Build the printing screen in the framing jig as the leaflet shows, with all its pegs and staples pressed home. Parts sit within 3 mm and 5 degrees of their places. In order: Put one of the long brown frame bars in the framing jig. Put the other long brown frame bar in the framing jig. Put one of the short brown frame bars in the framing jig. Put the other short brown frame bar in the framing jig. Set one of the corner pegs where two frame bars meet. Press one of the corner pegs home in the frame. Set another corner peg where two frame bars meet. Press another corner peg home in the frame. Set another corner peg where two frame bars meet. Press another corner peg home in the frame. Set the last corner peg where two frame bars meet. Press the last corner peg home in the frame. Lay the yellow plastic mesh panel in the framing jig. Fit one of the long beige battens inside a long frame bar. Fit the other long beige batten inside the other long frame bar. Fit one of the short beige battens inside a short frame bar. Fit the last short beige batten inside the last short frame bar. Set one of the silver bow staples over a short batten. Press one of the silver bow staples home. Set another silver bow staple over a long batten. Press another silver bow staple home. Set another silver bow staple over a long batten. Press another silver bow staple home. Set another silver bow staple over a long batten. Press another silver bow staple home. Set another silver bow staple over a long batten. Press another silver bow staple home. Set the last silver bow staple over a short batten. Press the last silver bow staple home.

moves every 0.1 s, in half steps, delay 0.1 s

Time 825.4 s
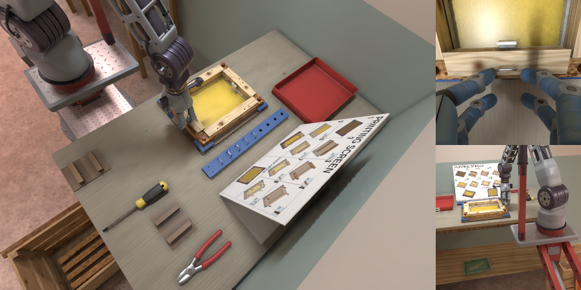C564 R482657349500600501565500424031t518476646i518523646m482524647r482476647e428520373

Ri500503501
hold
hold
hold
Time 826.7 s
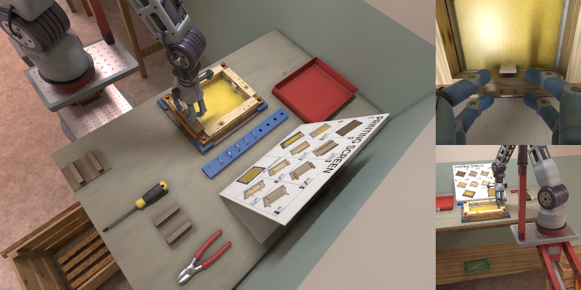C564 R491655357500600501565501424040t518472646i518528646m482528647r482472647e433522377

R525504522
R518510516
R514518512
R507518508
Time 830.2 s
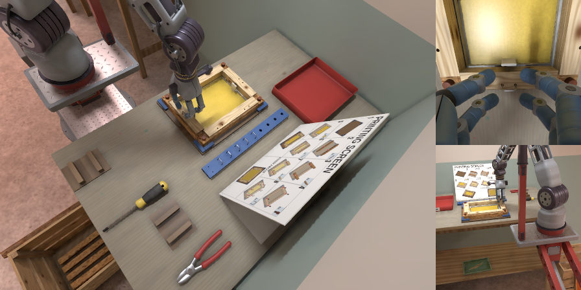C564 R487650354500600500565500424026t518478646i518521646m482520647r482480647e426518377

R476498481t500504500i500496500m500495500r500505500
R483500484t500504500i500495500m500495500r500505500
R489502490t500504501i500495500m500495500r500505500
R494504495t500504501i500495500m500495500r500505500
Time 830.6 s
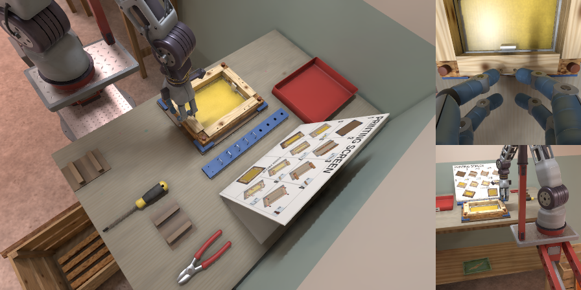C564 R483650350500600500565500424016t518484646i518516646m482514647r482486647e424518376

Rt500504500i500495500m500495500r500505500
Rt500506500i500495500m500495500r500506500
Rt500506500i500495500m500495500r500506500
Rt500505500i500495500m500495500
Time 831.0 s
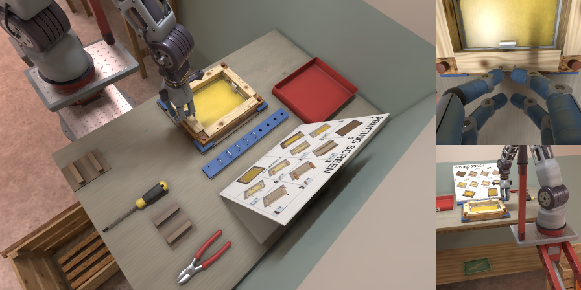C564 R482650350500600500565500424004t518490647i518510647m482509647r482492647e424518376

Rt500505500i500495500
Rt500509496i500487494m500486493r500515493
R500502500t500522487i500470481m500469480r500532479
R501506498t500532478i500458466m500456465r500544464
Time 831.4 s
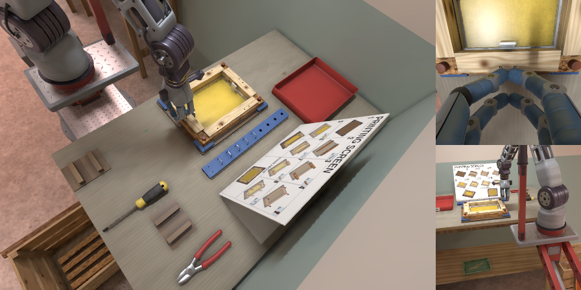C564 R482650350500600500565500424000t518495646i518506646m482506647r482495647e424518376

R500508500t500532476i500457463m500455462r500545461
R500506500t500531477i500457464r500544462
R500506500m500456463
R500506500
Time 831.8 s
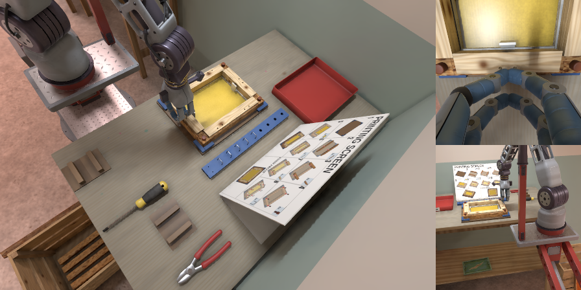C564 R482652350500600500565500424000t518497645i518505646m482505646r482496646e425518375

R500506500
R499508502
R499512502
R500514500
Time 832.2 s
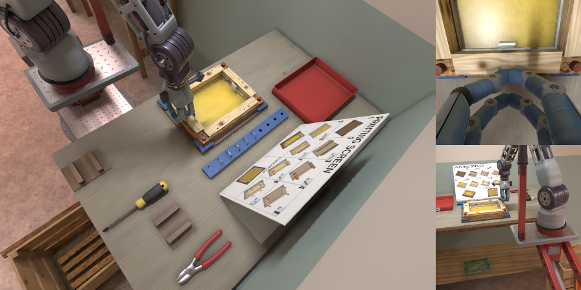C564 R483652350501600500565500424000t518496645i518505645m482505646r482496646e426518375

hold
hold
hold
R497514501
R498516499
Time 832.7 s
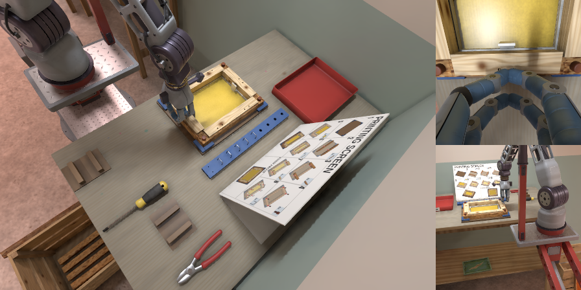C564 R483652350501600501565500424000t518497645i518505645m482505646r482496646e426518375

R500518500t500530478
R500516500
hold
R499514502
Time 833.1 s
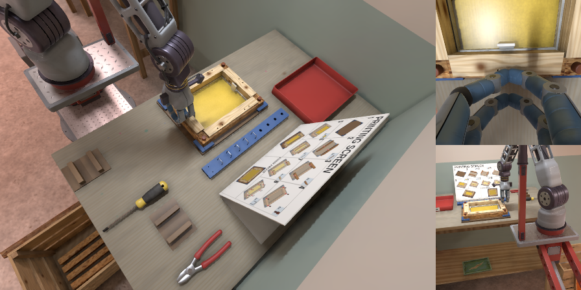C564 R483654349501600501565500424000t518497645i518505645m482505646r482496646e427519375

hold
hold
hold
R499514502
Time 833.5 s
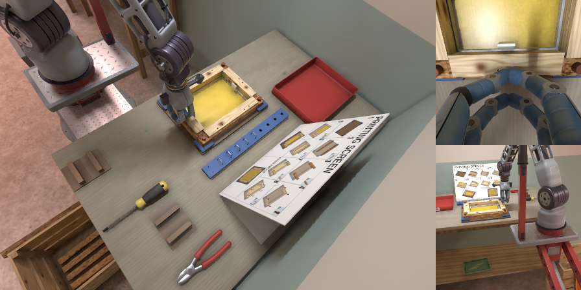C564 R483654350501600501565500424000t518497645i518505645m482505646r482496646e427519375

R499518502
R499520502
R499522502
Ri500457465
R499524502
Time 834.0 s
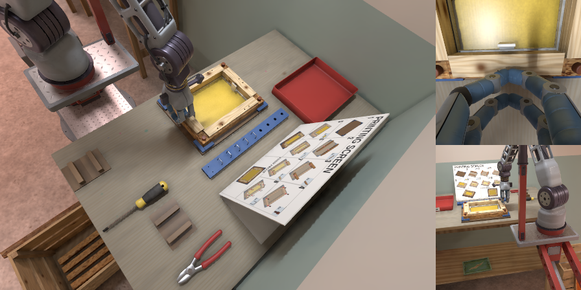C564 R483654350502600501565500424000t518496645i518505645m482505646r482496646e427519374

R499526502
hold
R499526502
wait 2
R499528502
R500532500
hold
R499534502
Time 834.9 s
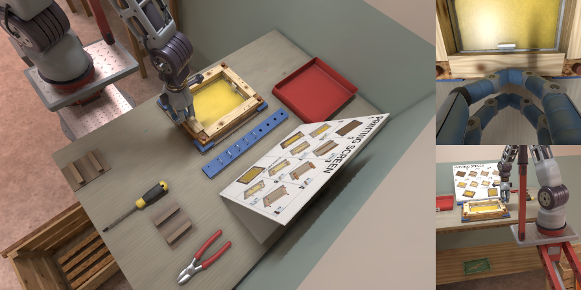C564 R483654350502600501565500424000t518496644i518505645m482505646r482496646e427519374

hold
R499536502
hold
Ri500457466
hold
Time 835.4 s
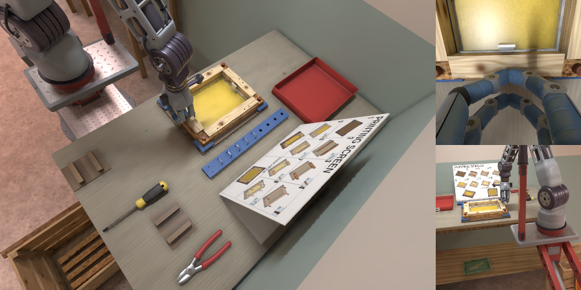C564 R483654350502600501565500424000t518496644i518505644m482505646r482496646e427519374

hold
R497528501
R497520501
R497512501
R497504501
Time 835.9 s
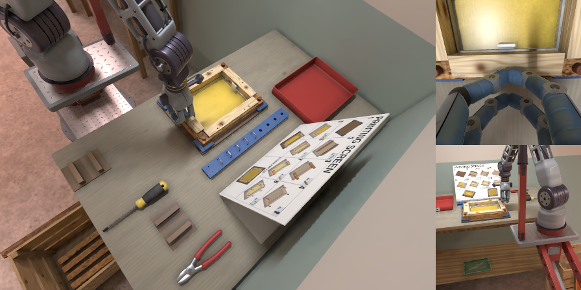C564 R483654350502600501565500424000t518496644i518505645m482505646r482496646e427519374

R497498501
R497492501
R500492500
hold
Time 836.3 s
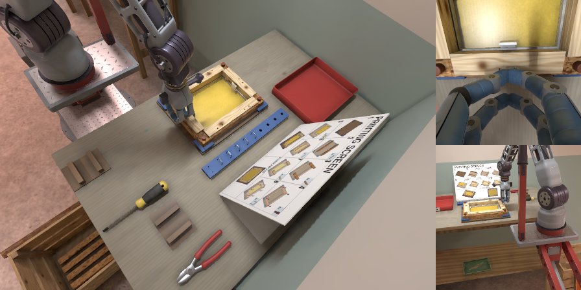C564 R482653350500600500565500424000t518496644i518505645m482505646r482496646e426518375

hold
hold
R500496500t500527482i500461470m500460468r500540467
R500492500t500509494i500481488m500481487r500520486
R502490501t500488501i500509500m500509499r500491499
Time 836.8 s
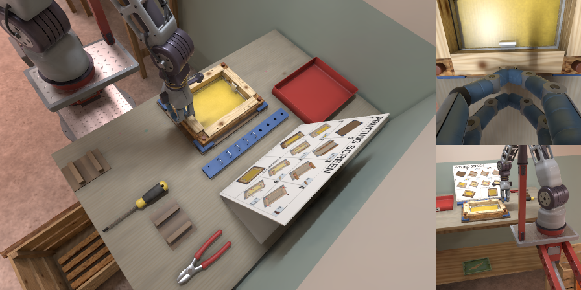C564 R482652350500600500565500424000t518496645i518505645m482505646r482496646e425518375

R502492501t500480502i500519502m500520501r500480501
R500492500
R498494499r500487501
hold
